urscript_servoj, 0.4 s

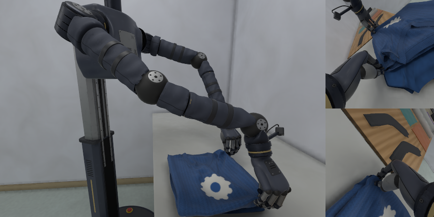R joints 52 6 -59 32 25 -65 79, 659 -173 68, -17 18 -97, 66 -71 -24, 3, tips 16 34 125, 21 52 126, 7 52 126, -13 48 122, -28 49 109. L joints 74 24 -137 66 41 15 43, 550 107 57, 7 -13 -99, -45 88 -14, 0, tips 15 -42 125, 22 -54 127, 5 -49 126, -13 -47 122, -28 -49 109. Torso joints 907. Base. Camera 541 -675 447, -36 90 -23, 93 37 -2
servoj([0.9160, 0.1026, -1.0244, 0.5618, 0.4335, -1.1319, 1.3740]) # right
rq_move(247) # right
set_thumb([0.016, 0.034, 0.125]) # right
set_index([0.021, 0.052, 0.126]) # right
set_middle([0.007, 0.052, 0.126]) # right
set_ring([-0.013, 0.048, 0.122]) # right
set_little([-0.028, 0.049, 0.109]) # right
servoj([1.2828, 0.4167, -2.3831, 1.1568, 0.7180, 0.2564, 0.7464]) # left
rq_move(255) # left
set_thumb([0.015, -0.042, 0.125]) # left
set_index([0.022, -0.054, 0.127]) # left
set_middle([0.005, -0.049, 0.126]) # left
set_ring([-0.013, -0.047, 0.122]) # left
set_little([-0.028, -0.049, 0.109]) # left
set_torso([0.907])
set_base([0.000, 0.000, 0.0000])

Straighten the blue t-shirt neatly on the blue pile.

servoj([0.9177, 0.1000, -1.0242, 0.5554, 0.4338, -1.1294, 1.3720]) # right
rq_move(255) # right
set_thumb([0.020, 0.074, 0.104]) # right
set_index([0.019, 0.028, 0.114]) # right
set_middle([0.005, 0.040, 0.119]) # right
set_ring([-0.013, 0.047, 0.121]) # right
set_little([-0.028, 0.050, 0.109]) # right
servoj([1.2844, 0.4186, -2.3851, 1.1607, 0.7170, 0.2547, 0.7467]) # left
set_thumb([0.020, -0.083, 0.103]) # left
set_index([0.019, -0.028, 0.115]) # left
set_middle([0.005, -0.036, 0.119]) # left
set_little([-0.028, -0.050, 0.109]) # left
set_base([0.000, 0.000, -0.0002])
